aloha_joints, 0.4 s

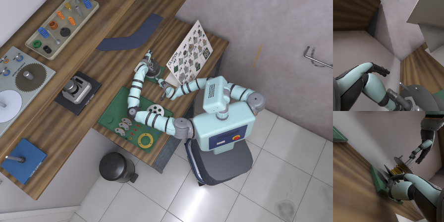R joints 98 -11 -92 52 34 -78 124, 572 256 813, 52 12 -84, 82 19 54, 0, tips 28 65 80, 24 93 102, 4 34 54. L joints 74 74 -47 89 93 -44 19, 684 267 982, 36 -18 -91, -81 42 -41, 73, tips 8 0 104, 20 -84 106, 6 -87 105. Torso joints 157. Base. Camera -250 330 2351, 35 -3 -93, -31 -95 -8
[1.294, 1.284, -0.829, 1.558, 1.618, -0.763, 0.327, 0.90, 0.008, 0.000, 0.104, 0.020, -0.084, 0.106, 0.006, -0.087, 0.105, 1.717, -0.186, -1.598, 0.910, 0.601, -1.360, 2.168, 0.00, 0.028, 0.065, 0.080, 0.024, 0.093, 0.102, 0.004, 0.034, 0.054, 0.157, 0.000, 0.000, 0.000]

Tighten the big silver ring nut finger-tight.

[1.430, 1.255, -0.943, 1.625, 1.348, -1.122, 1.085, 0.66, 0.013, -0.007, 0.105, 0.020, -0.070, 0.105, 0.006, -0.073, 0.105, 1.715, -0.197, -1.595, 0.881, 0.622, -1.337, 2.138, 0.00, 0.028, 0.065, 0.079, 0.022, 0.081, 0.105, 0.004, 0.034, 0.054, 0.156, 0.000, 0.000, 0.000]
